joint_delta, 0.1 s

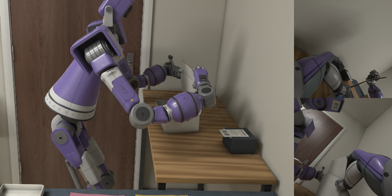R joints 56 26 -24 84 134 -71 -75, 482 -24 260, -4 91 -42, -3 42 91, 42, tips 18 18 125, 20 76 125, 4 75 125, -12 76 121. L joints 39 18 32 80 96 -94 15, 478 263 188, -12 -99 0, -99 12 0, 57, tips 14 -11 124, 21 -82 125, 4 -82 125, -13 -83 121. Torso joints 476. Base. Camera 222 -1705 748, 2 94 -33, 100 0 6

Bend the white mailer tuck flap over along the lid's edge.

R492492517507488473427498t496502500i500500500m500500500r500500500 L500500500500500500500501t500501500i500500500r500500500 B500500500
